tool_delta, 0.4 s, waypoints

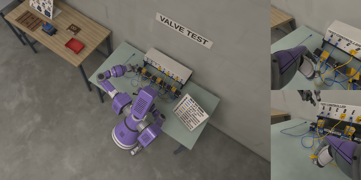R 65 2125 928, -39 90 20, 45 0 89, 2, tips 15 35 123, 16 59 124, 7 45 63, -10 43 56. L 75 1953 1082, 58 79 -22, 24 -42 -88, 15, tips 15 -26 124, 15 -68 126, 6 -44 74, -10 -40 66. Base. Camera 2198, 2 91 41, 100 -2 0

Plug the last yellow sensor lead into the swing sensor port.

R500500498500500500498t502517494i503483494m500500501r500500500 L500500500500500500501t500500501i499500500m500500500r500500500 B500499500
